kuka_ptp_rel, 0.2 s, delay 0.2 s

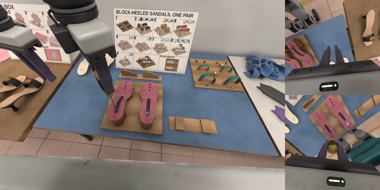R joints 136 -9 -108 83 -40 75 128, 338 116 234, 0 1 -100, -76 -65 -1, 32. L joints 117 70 -103 108 102 -99 23, 409 360 181, 0 0 -100, 26 97 0, 19. Torso joints 361. Head 3 55. Camera 141 3 470, 58 3 -82, 5 -100 0

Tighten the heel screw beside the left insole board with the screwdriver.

R: PTP_REL {A1 0.35, A2 0.42, A3 0.23, A4 0.04, A5 0.25, A6 0.36, A7 0.36}
R: GRIP(0.1)
L: PTP_REL {A1 0.08, A2 0.02, A3 0.04, A4 0.19, A5 0.03, A6 -0.06, A7 0.17}
